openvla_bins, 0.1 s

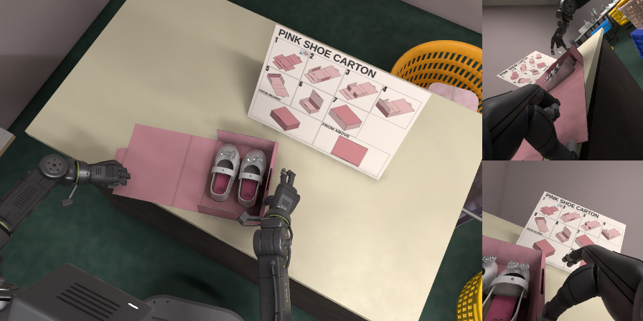R 89 72 1235, -13 -15 98, 55 -83 -5, 81, tips 14 -9 103, 20 89 104, 5 90 106, -8 34 56, -18 33 50. L -325 66 1333, 37 29 88, -92 24 31, 19, tips 12 -5 94, 17 -35 54, 5 -37 62, -8 -34 56, -18 -33 50. Base. Camera 1281, 0 -36 -93

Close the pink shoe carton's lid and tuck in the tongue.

128 128 128 128 128 128 254 129 127 128 128 128 128 128 128 128 128 128 128 128 128 128 129 128 127 128 128 128 54 128 128 128 128 128 128 128 128 128 128 128 128 128 128 128 128 128 128
